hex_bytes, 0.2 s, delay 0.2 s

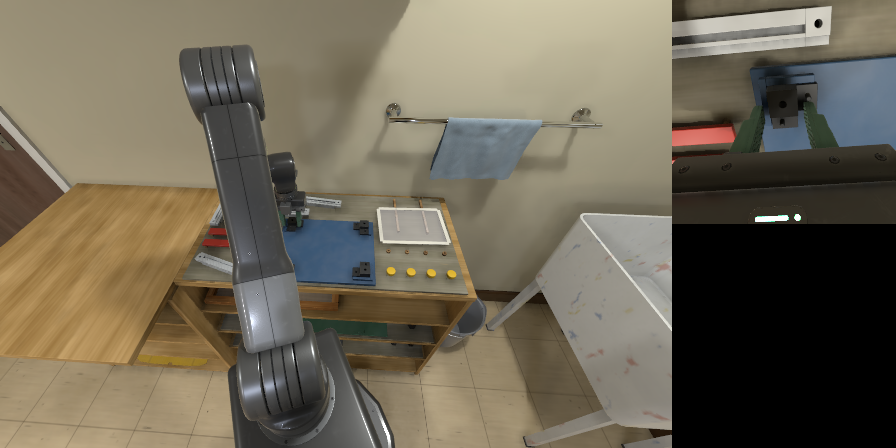R -152 657 644, 0 100 0, 100 0 -6, 42. Base. Camera 1486, 0 72 69, 100 0 0

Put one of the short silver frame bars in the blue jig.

87368D7308008008009DB800800800
